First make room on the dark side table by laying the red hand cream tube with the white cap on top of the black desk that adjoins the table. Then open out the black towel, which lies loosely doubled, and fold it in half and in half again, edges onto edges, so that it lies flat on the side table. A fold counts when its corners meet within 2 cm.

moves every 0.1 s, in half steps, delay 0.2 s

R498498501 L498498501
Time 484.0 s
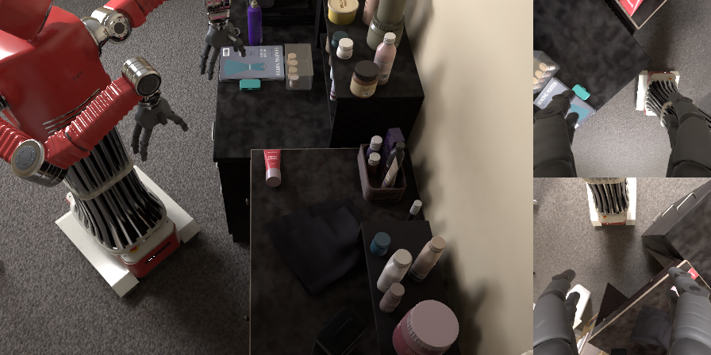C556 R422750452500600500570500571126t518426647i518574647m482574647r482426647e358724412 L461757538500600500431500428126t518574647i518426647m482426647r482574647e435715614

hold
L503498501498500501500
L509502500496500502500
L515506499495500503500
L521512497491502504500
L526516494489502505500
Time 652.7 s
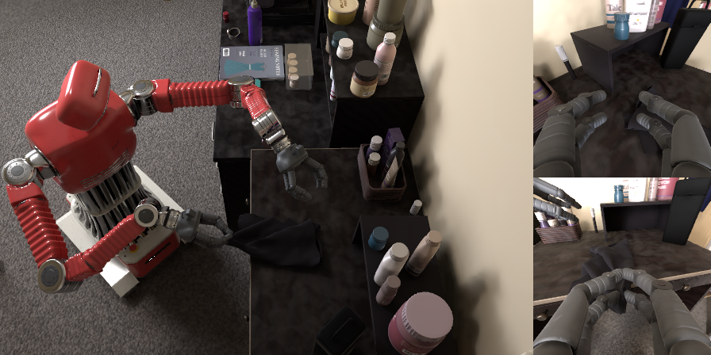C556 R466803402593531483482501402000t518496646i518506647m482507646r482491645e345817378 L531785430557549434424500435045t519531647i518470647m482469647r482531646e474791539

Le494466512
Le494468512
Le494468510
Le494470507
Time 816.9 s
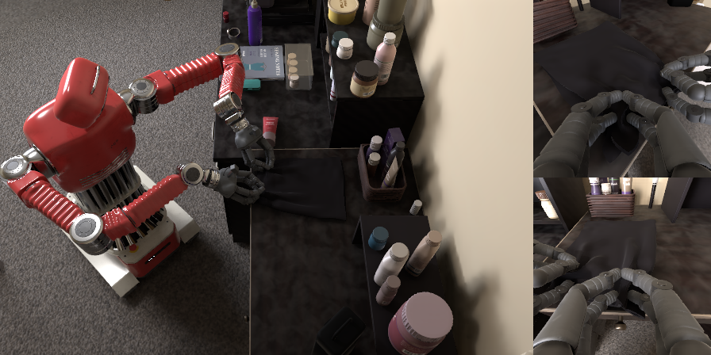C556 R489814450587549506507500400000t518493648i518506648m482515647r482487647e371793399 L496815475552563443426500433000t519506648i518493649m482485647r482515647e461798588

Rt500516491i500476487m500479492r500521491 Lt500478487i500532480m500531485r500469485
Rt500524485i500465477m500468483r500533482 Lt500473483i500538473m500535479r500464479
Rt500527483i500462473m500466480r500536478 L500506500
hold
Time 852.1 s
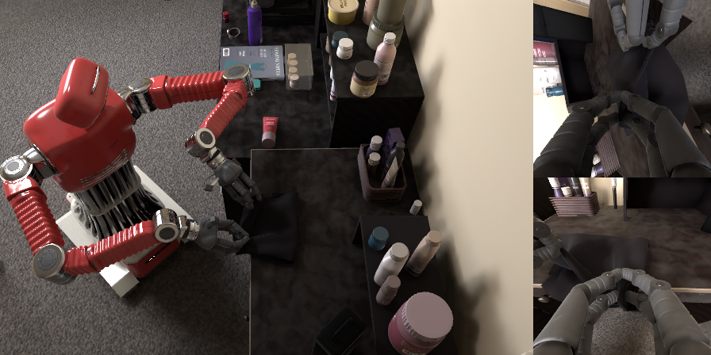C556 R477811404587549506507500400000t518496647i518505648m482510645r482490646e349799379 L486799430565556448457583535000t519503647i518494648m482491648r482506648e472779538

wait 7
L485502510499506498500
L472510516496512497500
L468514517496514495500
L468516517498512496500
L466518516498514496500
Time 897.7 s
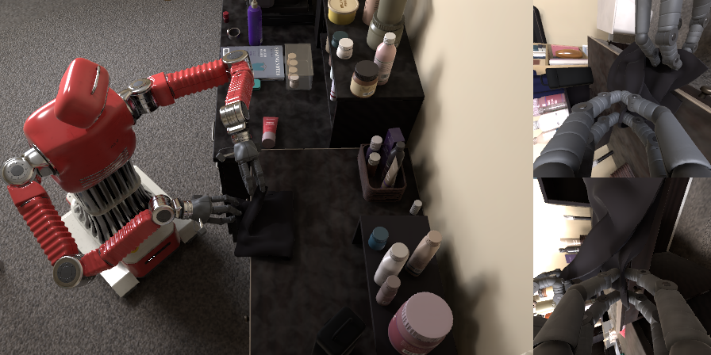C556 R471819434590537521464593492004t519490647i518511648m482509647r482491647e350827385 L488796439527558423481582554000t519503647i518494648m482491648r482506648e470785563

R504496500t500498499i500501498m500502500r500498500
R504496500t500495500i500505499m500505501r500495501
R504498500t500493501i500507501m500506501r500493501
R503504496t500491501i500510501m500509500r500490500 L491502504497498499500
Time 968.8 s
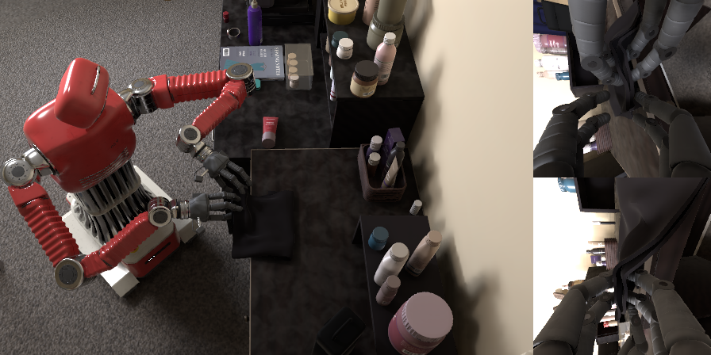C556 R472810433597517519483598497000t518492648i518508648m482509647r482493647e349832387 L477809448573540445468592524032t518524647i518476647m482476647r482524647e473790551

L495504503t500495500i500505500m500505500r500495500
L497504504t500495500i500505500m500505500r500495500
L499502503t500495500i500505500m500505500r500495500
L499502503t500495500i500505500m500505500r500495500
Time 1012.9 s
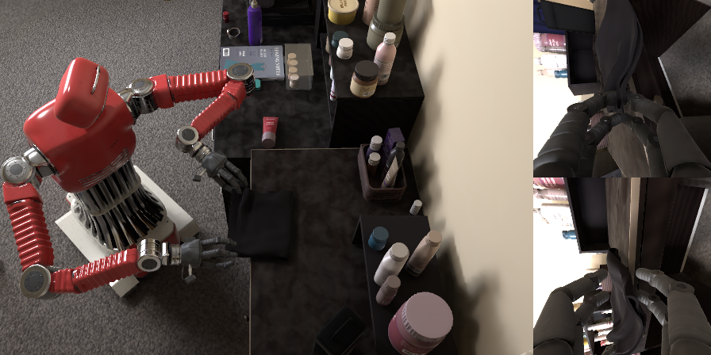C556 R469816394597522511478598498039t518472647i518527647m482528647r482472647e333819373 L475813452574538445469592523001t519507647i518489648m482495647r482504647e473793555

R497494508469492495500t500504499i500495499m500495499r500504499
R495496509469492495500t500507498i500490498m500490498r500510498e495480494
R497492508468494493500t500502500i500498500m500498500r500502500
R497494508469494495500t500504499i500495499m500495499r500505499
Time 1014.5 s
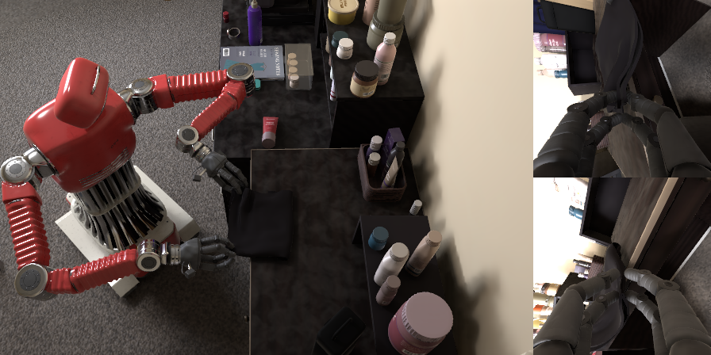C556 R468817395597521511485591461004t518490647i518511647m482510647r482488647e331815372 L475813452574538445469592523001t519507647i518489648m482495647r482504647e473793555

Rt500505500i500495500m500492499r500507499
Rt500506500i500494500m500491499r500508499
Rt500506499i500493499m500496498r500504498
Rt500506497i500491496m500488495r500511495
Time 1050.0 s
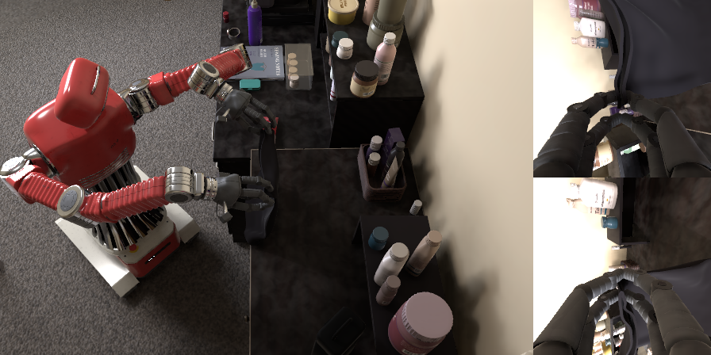C556 R497755407591540511460592496000t518497647i518507648m482507648r482490648e370768407 L499756467580542456464591520001t519507647i518489647m482495647r482504647e469774560

R518500500501500488500 L521498501496500491500
R517500499502500490500 L520500500497500493500
R518502500502500490500 L520502500495500494500
R515502499502500490500 L516500501495500494500
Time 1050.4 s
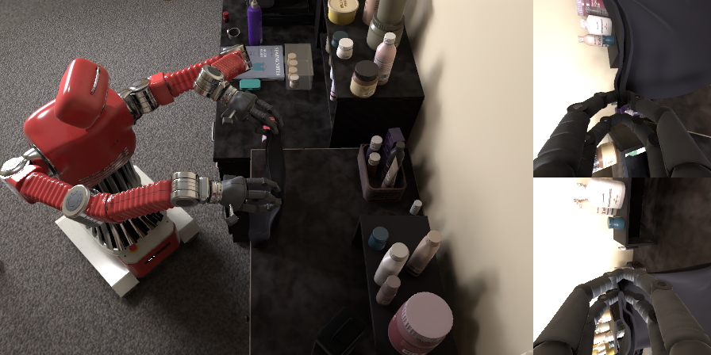C556 R502756407594534511467594496000t518497647i518507648m482507648r482490648e373770409 L504756467582535455469594517001t519507647i518489647m482495647r482504647e469776562

R512502497501500493500 L511500499497500495500
R508498498500500496500 L507500501498500496500
R503498501 L504498503
R499498503499500498500
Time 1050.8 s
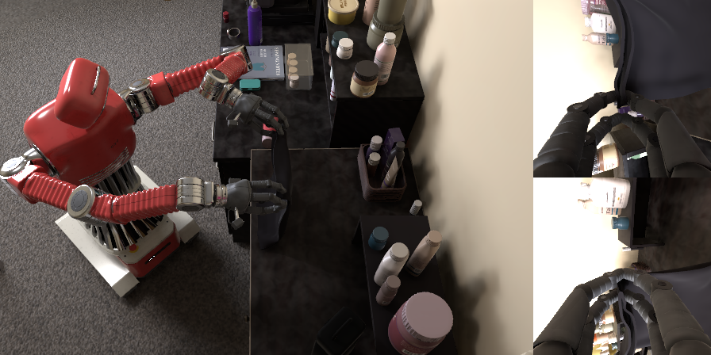C556 R505757406595528512472596497000t518497647i518507648m482506648r482490648e375772411 L507757466584531454473595515001t519507647i518489648m482495647r482504647e469778564

hold
R498496501
hold
hold
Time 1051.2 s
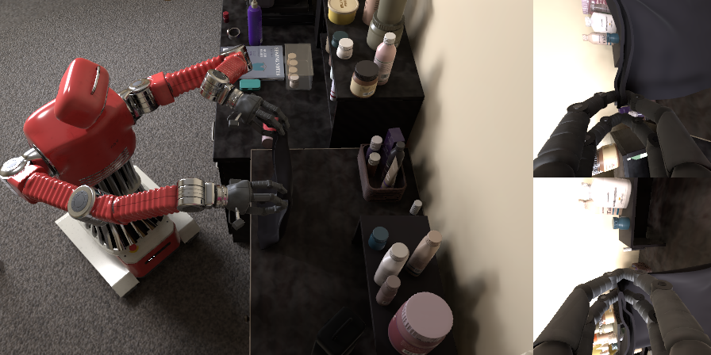C556 R506757406595527512473596497000t518497647i518507648m482506648r482490648e375773411 L508757467584530454473595514001t519507647i518489648m482495647r482504647e469779564

hold
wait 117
R500502500 L500502500
R503508501 L502510499
R504516500 L504516500
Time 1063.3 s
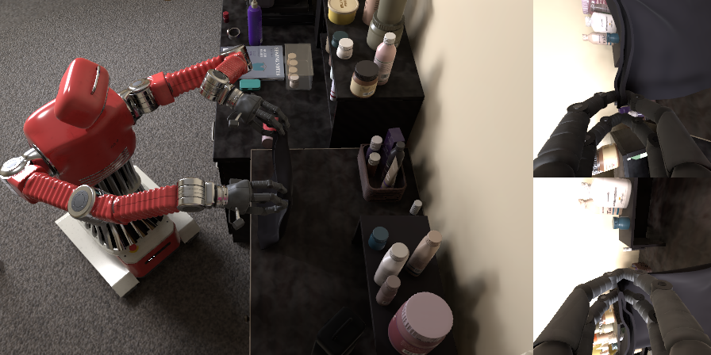C556 R506757406595527512473596497000t518497647i518507648m482506648r482490648e375773411 L508757467584530454473595514001t519507647i518489648m482495647r482504647e469779564

R506520499501500497500 L506520499e498504510
R508524498 L508524498
R510528498 L508528498
R513534498 L510534498
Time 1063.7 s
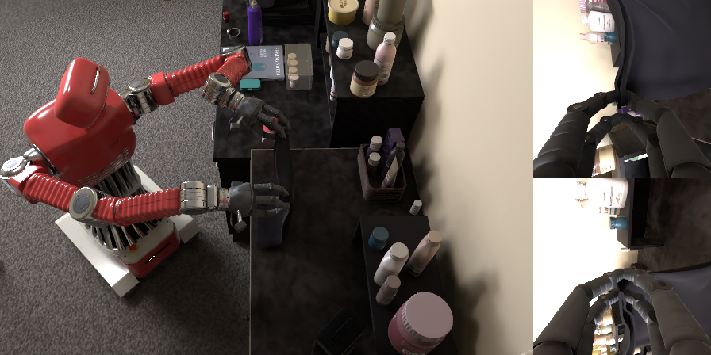C556 R507761406596527512473596497000t518497647i518507648m482506648r482490648e375775411 L509761466584530454473595514001t519507647i518489648m482495647r482504647e469780565

R512534497501500497500 L511534499
R512534497 L510534498
R513536498 L512534497
R513536500499500498500 L513536498
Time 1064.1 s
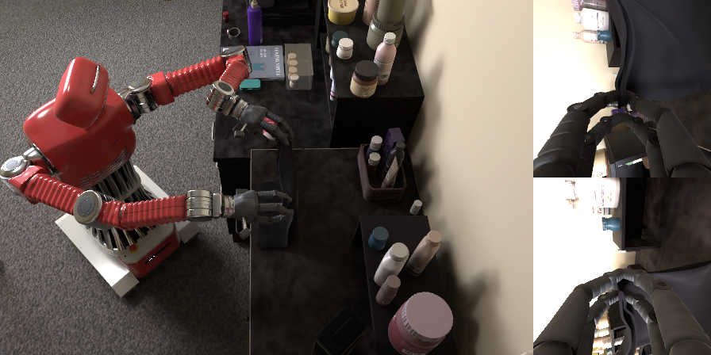C556 R510768405596526512474597497000t518497647i518507648m482506648r482490648e377780411 L511768466584530454473595514001t519507647i518489648m482495647r482504647e469783567

R513534498 L513536500
R511534499501500497500 L513534498
R511536499 L510534498
R510538498 L507536497
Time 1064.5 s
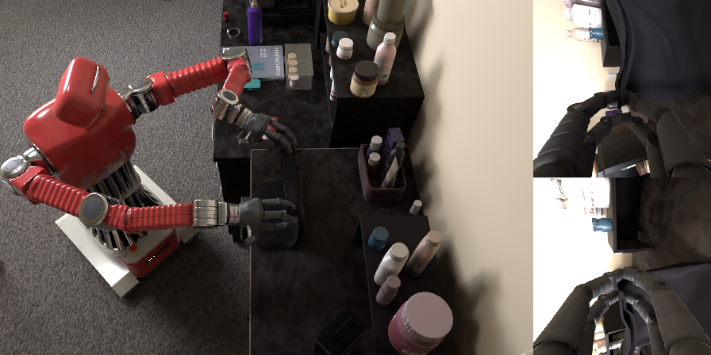C556 R513777405596525512475597497000t518497647i518507648m482506648r482490648e379784413 L515777465584530454473595514001t519507647i518489648m482495647r482504647e469787569

R506534499 L508536498
R505534497 L506536499
R504536494 L504536498
R499528498 L500530500
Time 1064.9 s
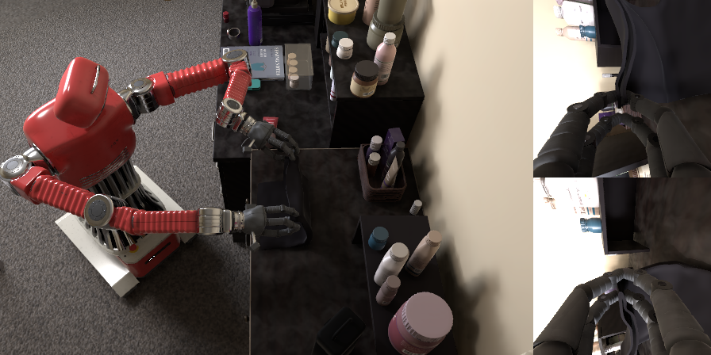C556 R515786404596524512476597498000t518497647i518507648m482506648r482490648e380789415 L517785464584530454473595514001t519507647i518489648m482495647r482504647e469790570

R491522500498502501500 L493522499
R486514498499502503500 L484518499501500502500
R485512501500500504500 L483516501
R486508502 L485510501501500502500
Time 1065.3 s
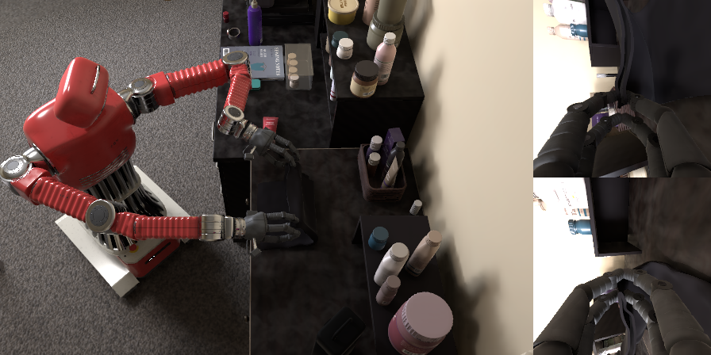C556 R515793403596524512476597497000t518497647i518507648m482506648r482490648e379793412 L517793464584530454473595514001t519507647i518489648m482495647r482504647e469793570

R487504500499500503500 L487506500
R491500500 L491502500
hold
hold
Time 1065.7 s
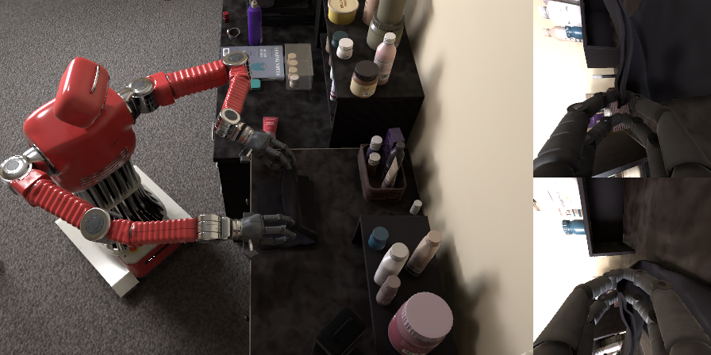C556 R513796403596527511473596497000t518497647i518507648m482506648r482490648e376795407 L514796463583532455472595515001t519507647i518489648m482495647r482504647e469793570

hold
hold
hold
hold
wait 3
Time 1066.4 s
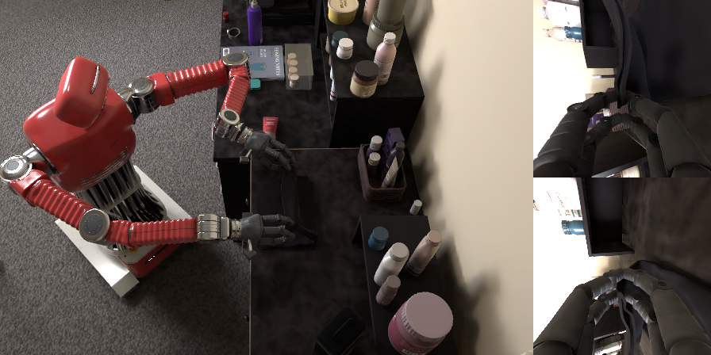C556 R512796403596527511473596497000t518497647i518507648m482506648r482490648e376795406 L514797463583532455472595515001t519507647i518489648m482495647r482504647e469793570

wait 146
R494496501 L494494501
R491492500 L489490501
R486490498501500502500 L486488498
R482490500 L484488499
R481492498 L479490499
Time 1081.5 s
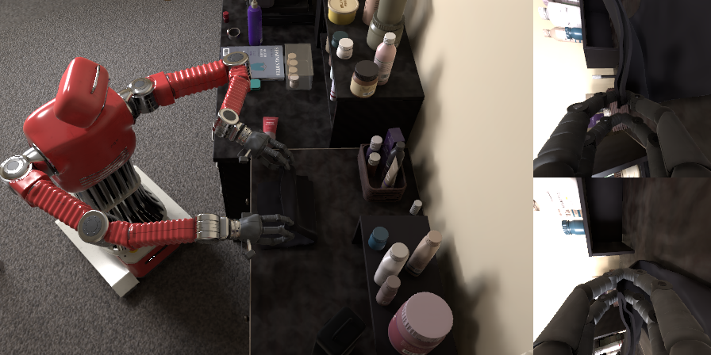C556 R511796403596527511473596497000t518497647i518507648m482506648r482490648e375795405 L513796463583532455472595515001t519507647i518489648m482495647r482504647e469793570

R483494497499498503500 L479494499
R484500499 L480500496e502492495
R482506500499500503500 L480508496
R484516499 L483514497
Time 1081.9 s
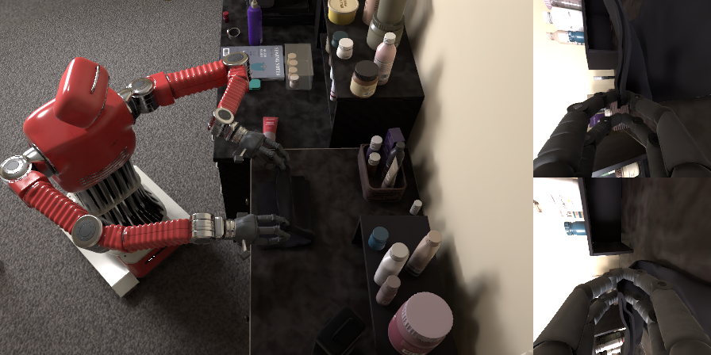C556 R508795402595529512471596497000t518497647i518507648m482506648r482490648e372795400 L509795463583532455472595515001t519507647i518489648m482495647r482504647e469793569

R486516498 L484518499
R486520498501500502500 L483518497
R488516497 L486518498
R489516501499500503500 L487516500
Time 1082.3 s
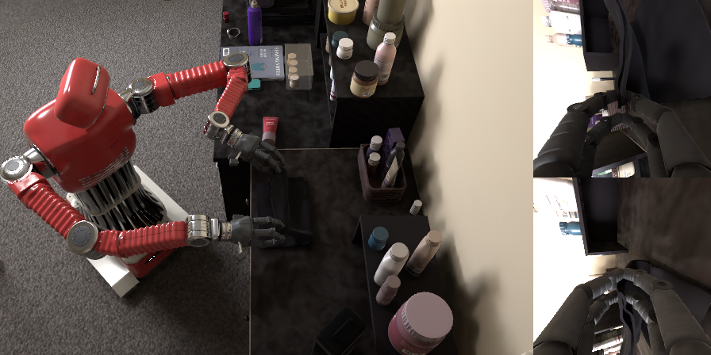C556 R505798402595530511470595496000t518497647i518507648m482506648r482490648e369797396 L505798462583532455472595515001t519507647i518489648m482495647r482504647e470792568

R489516501 L487516500
R491514500 L488514499
R493512499 L491512500
R494506501 L494510501
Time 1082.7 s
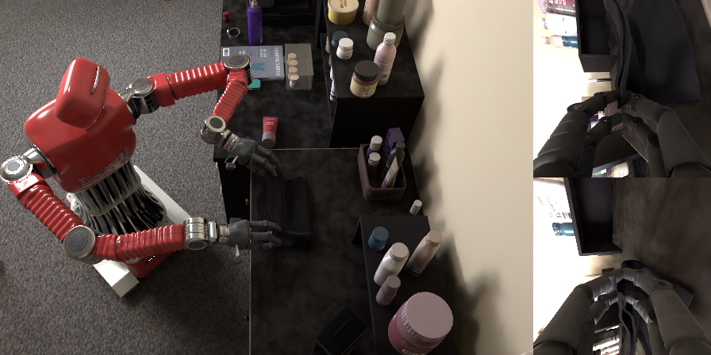C556 R502802401594532511469595496000t518497647i518507648m482506648r482490648e366799393 L502803461583532455472595515001t519507647i518489648m482495647r482504647e470794567

R496502500 L496506500
hold
R498498501
hold
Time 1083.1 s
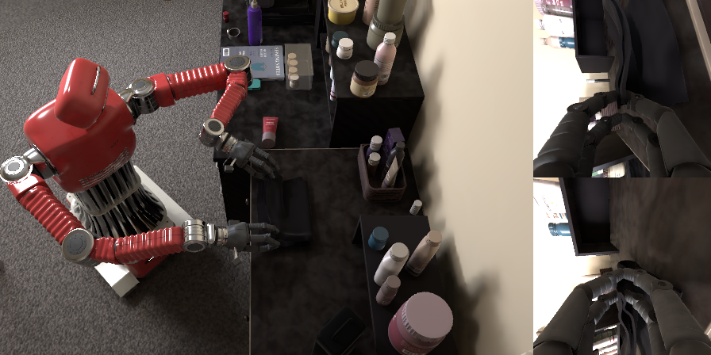C556 R501805401594532511469595496000t518497647i518507648m482506648r482490648e365800392 L501805461583532455472595515001t519507647i518489648m482495647r482504647e470795567

hold
hold
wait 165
R496488502501500502500 L499490503501500502500
R495480503 L497482504
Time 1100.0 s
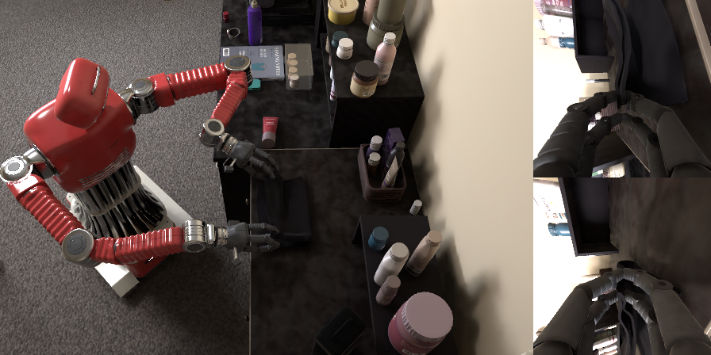C556 R501805401594532511469595496000t518497647i518507648m482506648r482490648e365800392 L501805461583532455472595515001t519507647i518489648m482495647r482504647e470795567

R495472504 L493474503501500502500
R495470504498500501500 L491470504501500502500
R494466505499500503500 L494464505502500504500
R492464506 L494462505502500504500
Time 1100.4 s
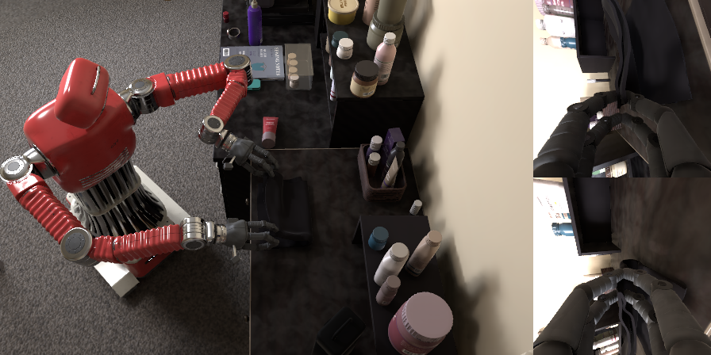C556 R501801401594533511468595496000t518497647i518507648m482506648r482490648e365798392 L500802461583533455471594516001t519507647i518489648m482495647r482504647e470794567

R489458505499500503500 L491458504502500504500
R486456507 L489456505502500504500
R484448508499500503500 L487450506502500504500
R486446507500500504500 L486446509503500505500
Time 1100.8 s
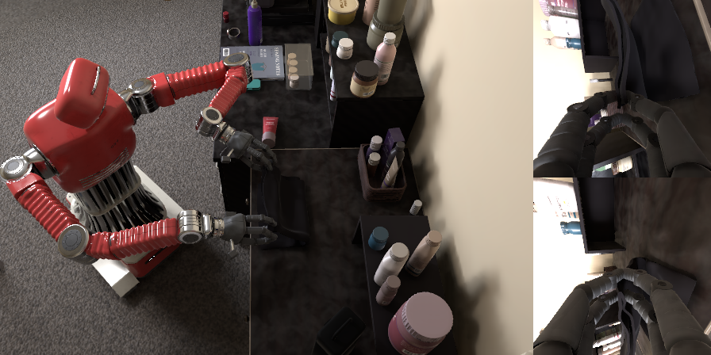C556 R499794402593535511466594496000t518497647i518507648m482507648r482490648e365794392 L499794462582536455468593517001t519507647i518489648m482495647r482504647e470791566

R485444505 L486444507503500505500
R483446506500500504500 L483444506504500503500e499468489
R480444505500500504500 L485444505504500503500
R480442509500500504500 L486442507502500504500
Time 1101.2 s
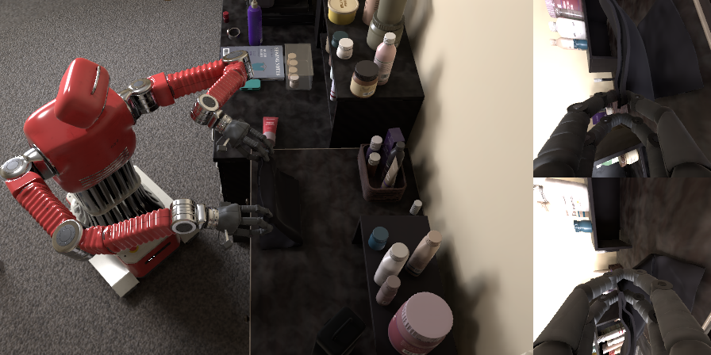C556 R496783403592537511464593496000t518497647i518507648m482507648r482490648e364787391 L496783464580540456465592519001t519507647i518489647m482495647r482504647e470786564

R479444508498500505500 L484444508502500504500
R478438506498500505500 L481442507502502504500
R478440506501500506500 L479444508502502504500
R478444506499500507500 L481446507502502504500
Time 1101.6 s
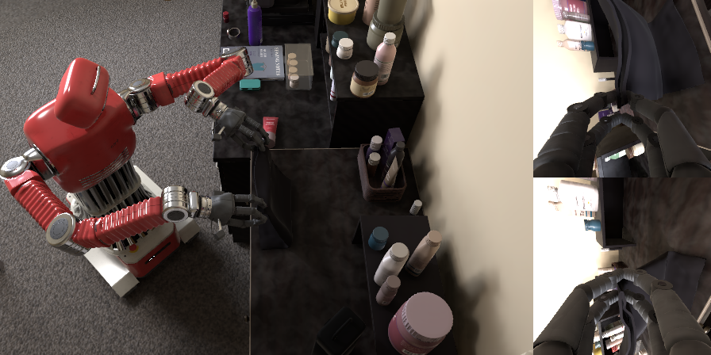C556 R491771404591540511460591495000t518497647i518507648m482507648r482490648e362779392 L493771465579543456462590521001t519507647i518489647m482495647r482504647e470779562

R477446507498500505500 L478448504502502504500
R475448508500500504500 L473450504501502502500
R472454507500500504500 L471454505501502502500
R470458507500500504500 L469458506501502502500
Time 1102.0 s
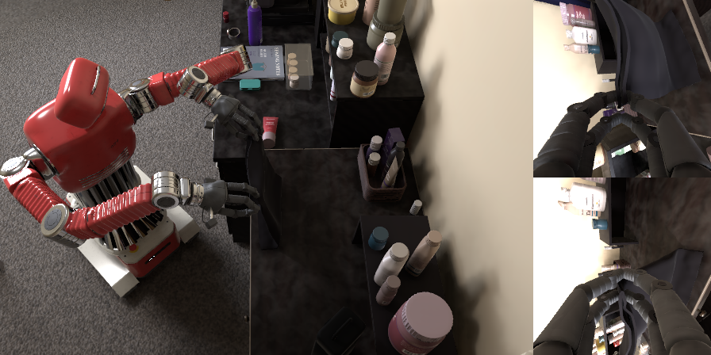C556 R487759406589545511456590495000t518497647i518507648m482507648r482490648e362771395 L488760466577546456460589523001t519507647i518489647m482495647r482504647e469774558

R459460506500500504500 L463458506500504500500
R448464507498500505500e463474482 L454460506
R445468506 L454466506500504500500
R449474504499500503500 L457472507
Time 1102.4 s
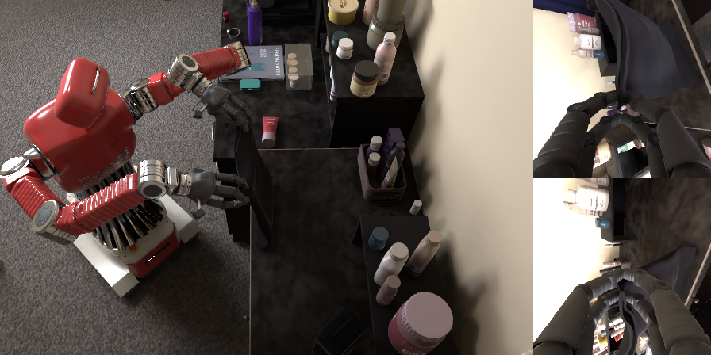C556 R479751407587548511453588495000t518497647i518507648m482507648r482490648e358765394 L481751467576547454460589524001t519507647i518489647m482495647r482504647e468768555

R466486503 L469486506500502500500
R479496503 L480498505
R488510503501500502500 L490512502
R491520504 L493522503e501506511
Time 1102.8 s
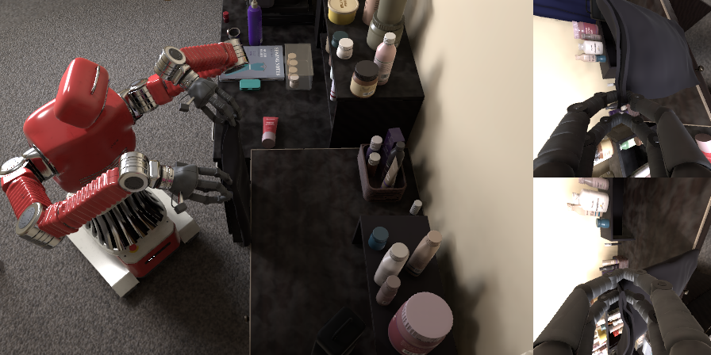C556 R470747407587549510451587494000t518497647i518507648m482507648r482490648e351762390 L473747468575546452461589525001t519507647i518489647m482495647r482504647e466764553

R495530503 L493528503
R496532500 L493530503
R498534501 L496532502
R498532501 L498532501
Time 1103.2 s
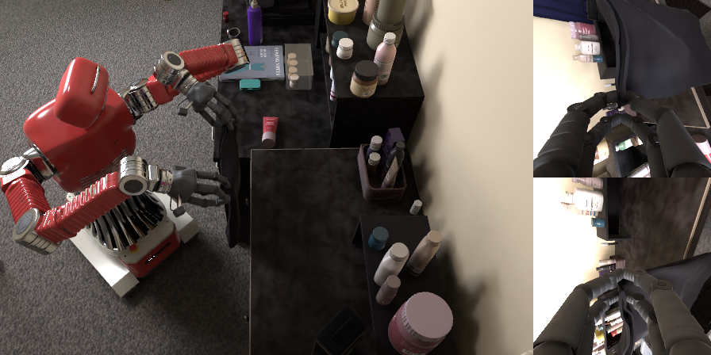C556 R468753408586550510451587494000t518497647i518507648m482507648r482490648e348764387 L471753468575546452461589525001t519507647i518489647m482495647r482504647e467765555

R498528501 L498526501
R496520502 L499520503
R499512503 L499510503
hold
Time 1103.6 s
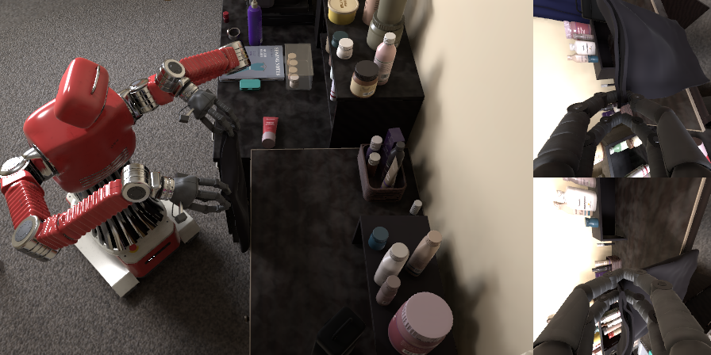C556 R468760408586550510451587494000t518497647i518507648m482507648r482490648e347768384 L471760468575546452461589525001t519507647i518489647m482495647r482504647e468768556

hold
hold
hold
hold
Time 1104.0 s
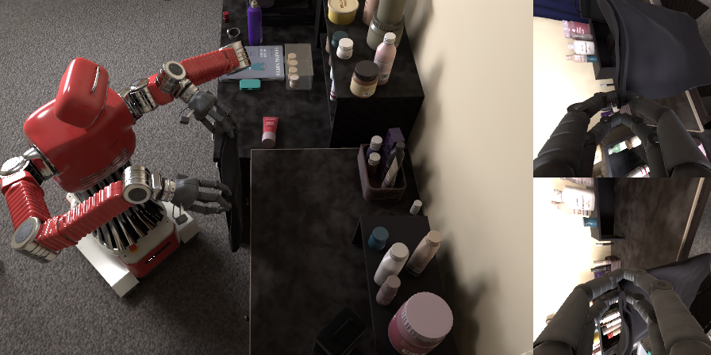C556 R468762408586550510451587494000t518497647i518507648m482507648r482490648e347769383 L471761468575547452461589525001t519507647i518489647m482495647r482504647e468769557

hold
hold
hold
R496496502
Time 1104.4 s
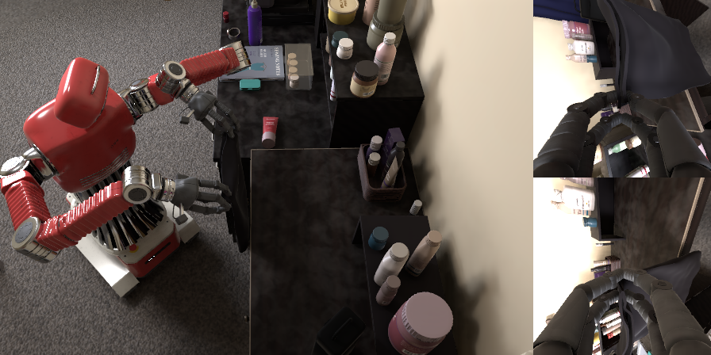C556 R468761408586550510451587494000t518497647i518507648m482507648r482490648e347769383 L471761468575547452461588525001t519507647i518489647m482495647r482504647e468769557

hold
hold
hold
hold
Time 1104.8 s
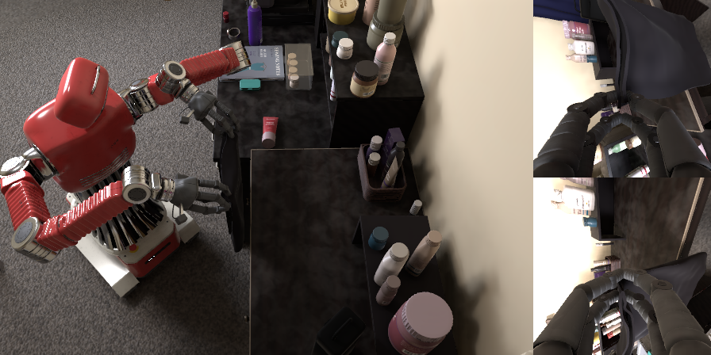C556 R468761408586550510451587494000t518497647i518507648m482507648r482490648e347769383 L471761468575547452461589525001t519507647i518489647m482495647r482504647e468769557

hold
hold
hold
hold
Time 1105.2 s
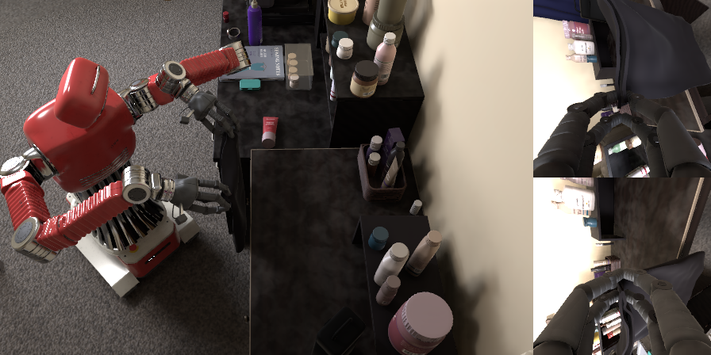C556 R468761408586550510451587494000t518497647i518507648m482507648r482490648e347769383 L471761468575547452461589525001t519507647i518489647m482495647r482504647e468769557

hold
hold
hold
hold
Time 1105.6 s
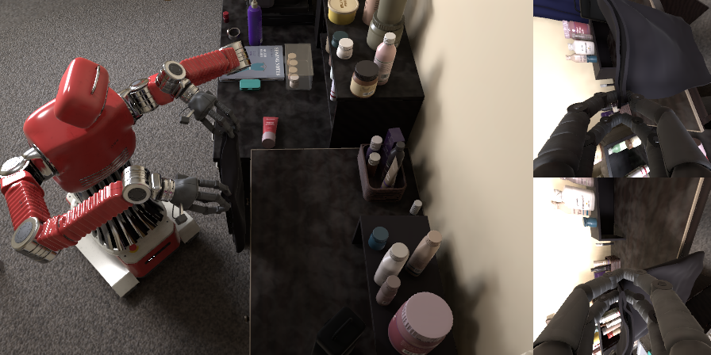C556 R468761408586550510451587494000t518497647i518507648m482507648r482490648e347769383 L471761468575547452461589525001t519507647i518489647m482495647r482504647e468769557

hold
hold
hold
hold
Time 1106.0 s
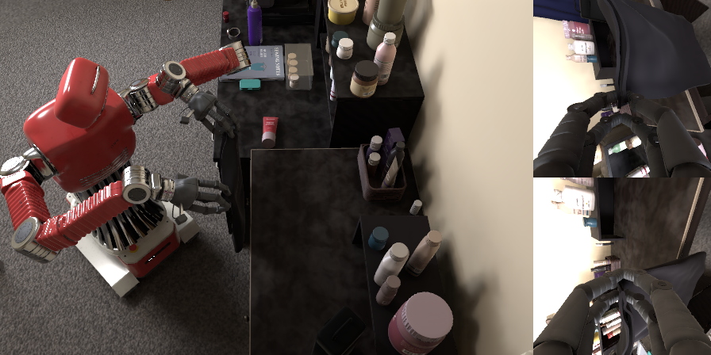C556 R468761408586550510451587494000t518497647i518507648m482507648r482490648e347769383 L471761468575547452461589525001t519507647i518489647m482495647r482504647e468769557

hold
hold
hold
hold
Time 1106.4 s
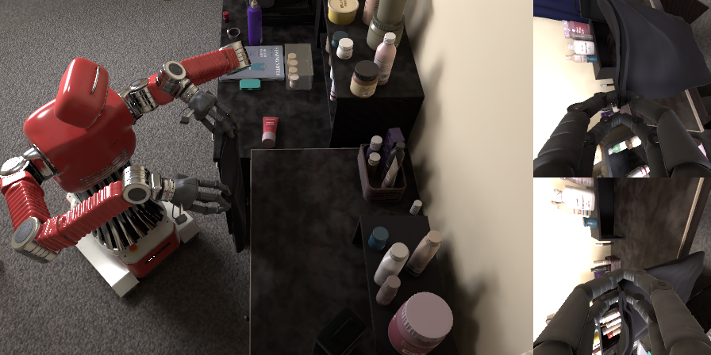C556 R468761408586550510451587494000t518497647i518507648m482507648r482490648e347769383 L471761468575547452461589525001t519507647i518489647m482495647r482504647e468769557

hold
hold
hold
hold
hold
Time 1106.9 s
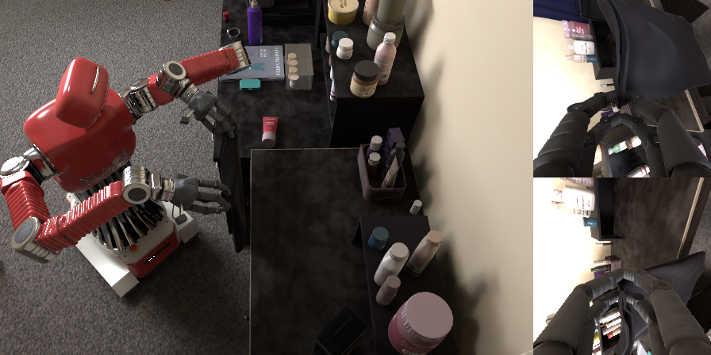C556 R468761408586550510451587494000t518497647i518507648m482507648r482490648e347769383 L471761468575547452461589525001t519507647i518489647m482495647r482504647e468769557

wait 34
R504500500 L503500501
R510502502499500498500 L508504503
R514506502500500496500 L514508502501500502500
R517508503 L519508502
R520510504500502496500 L521510501502500504500
